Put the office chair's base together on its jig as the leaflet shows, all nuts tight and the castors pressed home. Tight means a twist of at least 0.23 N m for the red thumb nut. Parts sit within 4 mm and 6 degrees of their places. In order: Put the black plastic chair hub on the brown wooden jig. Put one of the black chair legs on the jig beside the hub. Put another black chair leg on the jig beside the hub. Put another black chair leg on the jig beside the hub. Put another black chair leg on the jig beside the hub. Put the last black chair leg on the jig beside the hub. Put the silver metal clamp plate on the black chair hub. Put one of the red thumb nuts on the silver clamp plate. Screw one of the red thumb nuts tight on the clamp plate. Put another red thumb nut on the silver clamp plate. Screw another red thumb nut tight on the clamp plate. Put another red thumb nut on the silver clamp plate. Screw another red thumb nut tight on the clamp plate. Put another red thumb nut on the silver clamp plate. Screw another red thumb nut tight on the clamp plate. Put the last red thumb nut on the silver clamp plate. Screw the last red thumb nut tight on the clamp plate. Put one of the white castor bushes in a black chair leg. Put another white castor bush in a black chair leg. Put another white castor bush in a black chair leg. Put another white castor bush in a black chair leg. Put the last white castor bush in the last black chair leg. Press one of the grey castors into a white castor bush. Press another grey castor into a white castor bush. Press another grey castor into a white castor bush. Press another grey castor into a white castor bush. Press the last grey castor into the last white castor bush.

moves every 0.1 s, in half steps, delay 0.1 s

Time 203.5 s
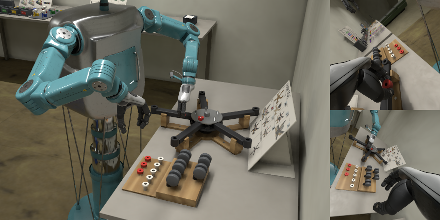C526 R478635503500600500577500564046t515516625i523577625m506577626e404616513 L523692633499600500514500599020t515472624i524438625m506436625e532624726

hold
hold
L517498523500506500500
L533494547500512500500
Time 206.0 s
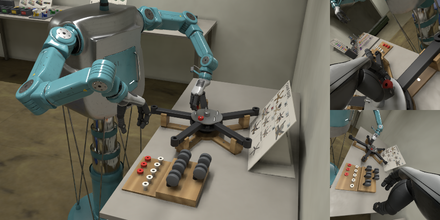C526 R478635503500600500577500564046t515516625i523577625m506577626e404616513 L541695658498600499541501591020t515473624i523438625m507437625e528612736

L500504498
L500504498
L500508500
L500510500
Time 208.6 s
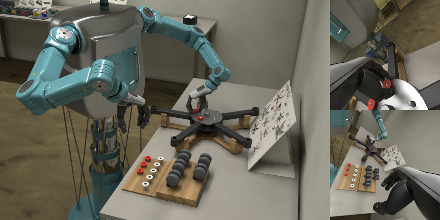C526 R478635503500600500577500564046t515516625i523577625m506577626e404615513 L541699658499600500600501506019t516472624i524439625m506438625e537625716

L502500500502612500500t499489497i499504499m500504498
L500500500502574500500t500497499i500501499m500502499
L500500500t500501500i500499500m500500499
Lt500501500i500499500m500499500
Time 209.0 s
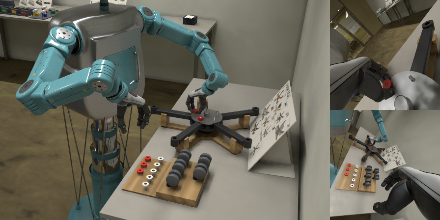C526 R478635503500600500577500564046t515516625i523577625m506577626e404615513 L541699658499600501583502445021t516473624i524438625m507437625e541628703

Lt500502500i500498500m500498500
L500500500500500500500t500502500i500498500m500498500
Lt499506500i500493500m500493500
Li500492500m500493500
Lt499503500
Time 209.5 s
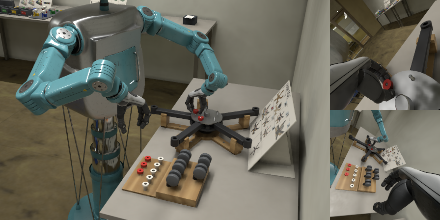C526 R478635503500600500577500564046t515516625i523577625m506577626e404616513 L541699658499600501583502444031t516478624i524433625m507431625e541628703

hold
Lt500499500i499499500
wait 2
L500486498498500498500t500501500i500498500m500498500
L500474498498494498500t500503500i500497500m500497500e506482511
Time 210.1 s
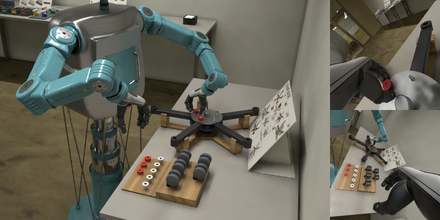C526 R478635503500600500577500564046t515516625i523577625m506577626e404616513 L541699658499600501583502444036t515479624i523428625m507428625e541628703

L498474498500462502500t500506500i500494500m500494500
L494480499503426507500t500503500i500498500m500498500
L494486501502408512500t500506500i500494500m500494500
L496490499500406512500t500502500i500498500m500498500
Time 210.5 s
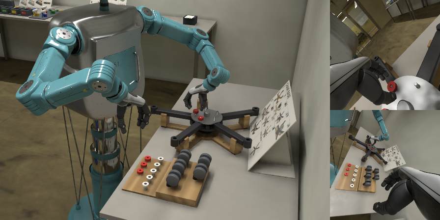C526 R478635503500600500577500564046t515516625i523577625m506577626e404616513 L540695658497600501595503468045t515483624i524423625m507423625e541626708

L497494496498406513500t500507500i500493500m500493500
L497496493496404513500t500502500i500498500m500498500
L496496491492404514500t500507500i500494500m500494500e467468573
L496496489487404517500t500502500i500498500m500498500
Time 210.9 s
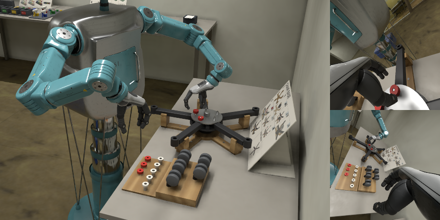C526 R478635503500600500577500564046t515516625i523577625m506577626e404616513 L539693657489599496592512536055t515488624i524418625m507418625e536623721

L499500486483404516500t500507500i500493500m500493500
L501506485484412511500t500511500i500489500m500490500
L502514489491444506500t500514500i500487500m500486500
L500520490i500491500
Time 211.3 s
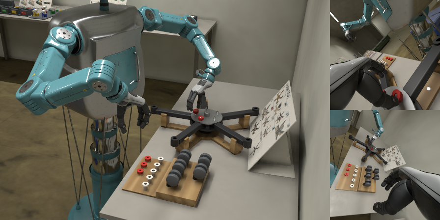C526 R478635503500600500577500564046t515516625i523577625m506577626e404616513 L539693653487597478548525584070t515495624i524410626m507411625e528616734

L504516477498496500500
L510508466
L505502460
L493502463
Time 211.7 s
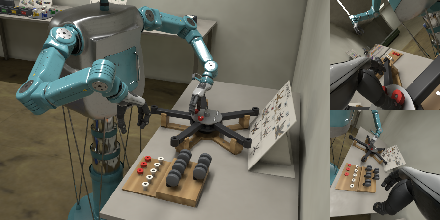C526 R478635503500600500577500564046t515516625i523577625m506577626e404616513 L540696650488596475539527588091t515507624i524401626m507401625e529619733

L480500471t501496501
L470498481t502494502
L466498494t505494502
L465500509t507495502
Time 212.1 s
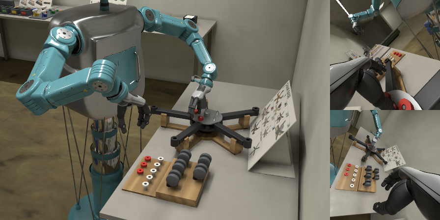C526 R479635503500600500577500564046t515516625i523577625m506577626e404616513 L538696643489596475539527588092t510508623i524401626m507401625e530621731

L472502524t508499501
L484500534t508503500
L501500535t506505499
L516502532t503508498
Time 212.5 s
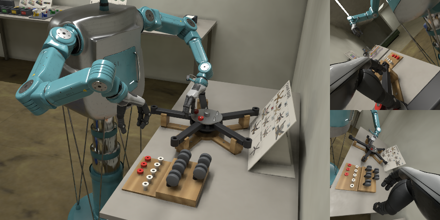C526 R478635503500600500577500564046t515516625i523577625m506577626e404616513 L532695646488596475539528588082t517498626i524401626m507401625e528619734

L528502521t500509498
L534502510t496509498
L533500492t493508498e511504486
L526500479t491505499
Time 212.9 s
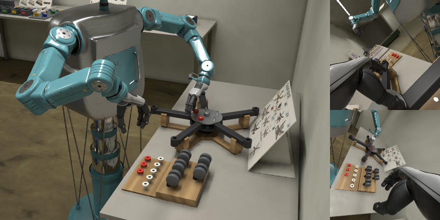C526 R478635503500600500577500564046t515516625i523577625m506577626e404616513 L536696650488596475539528588089t524505625i524401626m507401625e527618735

L514500469t490501500
L500500467t491496501
L485500472t494492502
L474500481t498490502
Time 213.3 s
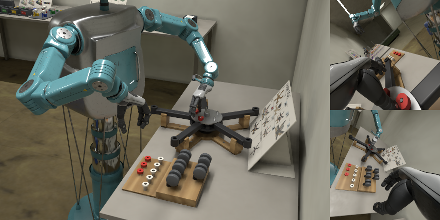C526 R478635503500600500577500564046t515516625i523577625m506577626e404615513 L540696645489596475539527588096t513515622i524401626m507401625e530620731

L468502494t502490502
L467502510t505493501
L474502523t507496501
L484502532t509501501
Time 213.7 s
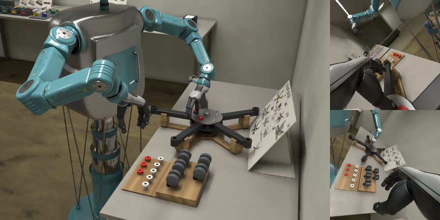C526 R478635503500600500577500564046t515516625i523577625m506577626e404615513 L536696643489596475539527588088t507504624i524401626m507401625e529620732

L501502535t509505500
L514504532t508510499
L529504523t504514498
L537502511500500498500t498516498
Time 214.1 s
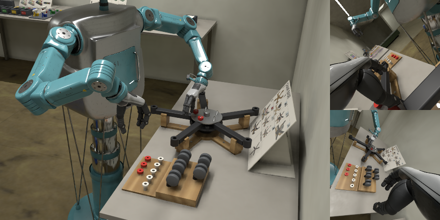C526 R478635503500600500577500564046t515516625i523577625m506577626e404615513 L533696649488596475539528588078t520494626i524401626m507401625e528617735

L536502495t493514498
L531500480t491509498
L517500470t490503499
L500498467t490497500
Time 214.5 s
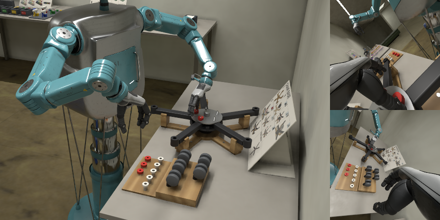C526 R478635504500600500577500564046t515516625i523577625m506577626e404615513 L539696649488596475539528588096t521514623i524401626m507401625e529619733

L483498475t494495501
L474498483t497493502
L471500495t501493502
L469500508t505492503
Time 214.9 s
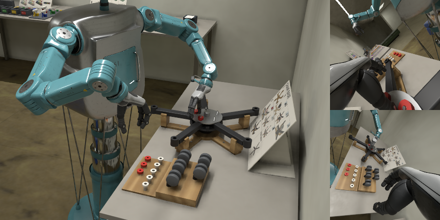C526 R478635503500600500577500564046t515516625i523577625m506577626e404615513 L538696643489596475540527588096t508512622i524401626m507401625e530621731

L474502521t508493503
L480502532t512497502
L497502537t513503500
L515502534t510509499
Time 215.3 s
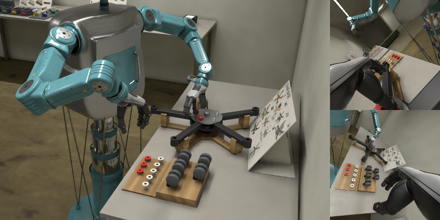C526 R478635503500600500577500564046t515516625i523577625m506577626e404615513 L533696646489596474540528587080t510496626i524401626m507401625e528619734

L529504523t506513498
L534504510t500515497
L533502494t495512497
L527502481t493509498
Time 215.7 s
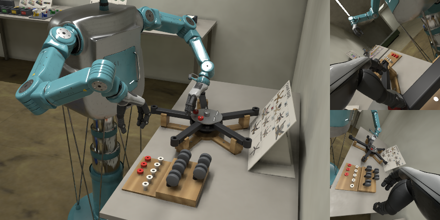C526 R478635503500600500577500564046t515516625i523577625m506577626e404615513 L536696650488596475539528588087t524503625i524401626m507401625e527618735

L517500470t492503499
L502500467t491497501e513510481
L486500470t491492502
L473498479t494489503
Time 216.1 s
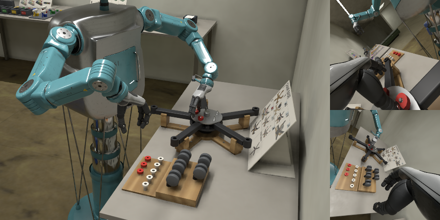C526 R479635504500600500577500564046t515516625i523577625m506577626e404616513 L540696646489596475539527588096t517517621i524401626m507401625e529621731

L466498492t499487503
L465500507t505488503
L472500522t509492503
L484502532t510498502
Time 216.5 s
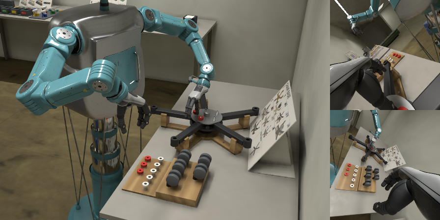C526 R478635503500600500577500564046t515516625i523577625m506577626e404616513 L534696643489596475540528587087t506503624i524401626m507401625e529620732

L502502534t510503501
L516502532t507507499
L529502523t504511498
L534502510t499512498
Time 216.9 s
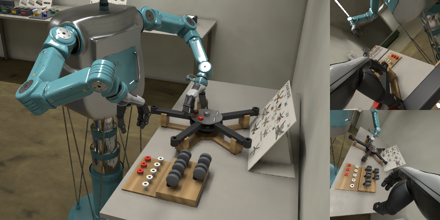C526 R478635503500600500577500564046t515516625i523577625m506577626e404616513 L533696649488596474540528587079t520495626i524401626m507401625e528618735

L535502493t494512498
L533500481t491510498
L523500483t487505498
Lt486498500
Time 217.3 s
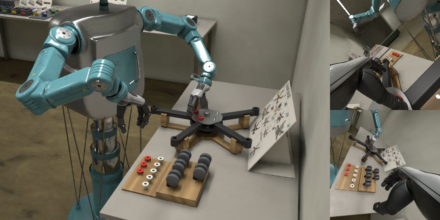C526 R478635504500600500577500564046t515516625i523577625m506577626e404616513 L538696649488596475539527588096t526513623i524401626m507401625e528619733

Lt489494501
Lt493492502
Lt497493502
Lt503496501
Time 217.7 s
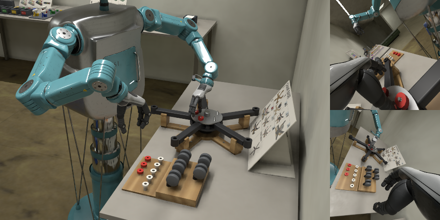C526 R478635503500600500577500564046t515516625i523577625m506577626e404616513 L540696647489596475539528588094t511510623i524401626m507401625e529620732

L500500502t505497501
L500500502t505497501
Lt505498501
Lt506498501
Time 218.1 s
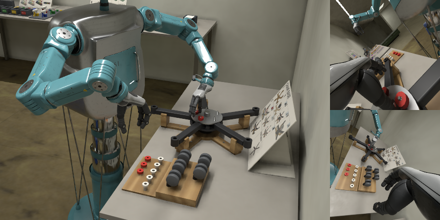C526 R478635503500600500577500564046t515516625i523577625m506577626e404616513 L540696648489596475540528588090t512506624i524401626m507401625e529620732

hold
Lt506498501
L497500494t507498501
L494502481
L487502474
L475502474t506495501
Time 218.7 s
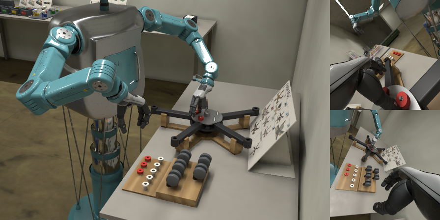C526 R478635503500600500577500564046t515516625i523577625m506577626e404616513 L540696646489596475540527588093t514509624i524401626m507401625e529620732

L465502486t507494501
L462502503t508494501
L469504520t509498500
L481504530t507502500
